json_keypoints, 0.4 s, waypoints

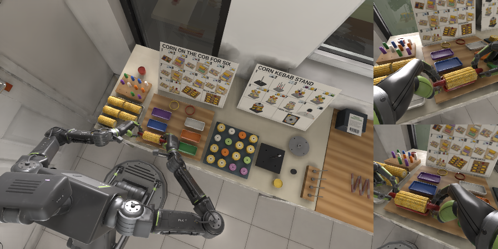R 390 -181 51, 1 53 -85, 100 1 1, 14, tips 11 32 125, 23 61 125, 6 61 125, -10 43 56, -22 41 51. L 387 -34 56, 3 -53 -84, -100 -4 -1, 14, tips 12 -30 125, 23 -58 125, 6 -60 125, -10 -43 56, -22 -42 51. Base. Camera 238 -374 1159, 25 9 -96, 34 -94 0
{"right": {"points": [389.1, -244.0, 152.9, 372.7, -180.7, 50.8, 407.1, -180.5, 51.2], "thumb": [10.9, 31.6, 124.6], "index": [22.8, 61.4, 124.8], "middle": [6.0, 60.6, 124.7], "ring": [-9.9, 43.0, 55.6], "little": [-21.7, 41.5, 50.7]}, "left": {"points": [383.7, 30.2, 157.3, 370.1, -34.6, 55.7, 404.0, -33.3, 56.1], "thumb": [12.1, -30.3, 124.6], "index": [22.8, -58.4, 124.8], "middle": [6.0, -60.1, 125.1], "ring": [-10.0, -43.1, 55.7], "little": [-22.2, -41.9, 50.9]}, "base": [0.0, 0.0, 0.000]}

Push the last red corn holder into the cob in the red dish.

{"right": {"points": [393.9, -203.9, 207.8, 372.5, -147.3, 101.1, 423.2, -147.4, 103.0], "thumb": [13.0, 21.2, 123.6], "index": [23.3, 68.9, 124.8], "middle": [6.0, 71.1, 124.4], "ring": [-9.9, 41.0, 59.6], "little": [-21.7, 40.4, 53.7]}, "left": {"points": [409.6, 52.2, 204.0, 388.6, -7.0, 99.0, 436.4, -5.7, 99.6], "thumb": [14.7, -25.3, 124.4], "index": [23.8, -67.4, 124.8], "middle": [6.0, -68.1, 125.0], "ring": [-9.9, -40.6, 63.5], "little": [-21.0, -39.4, 57.3]}, "base": [-0.2, 0.1, 0.000]}
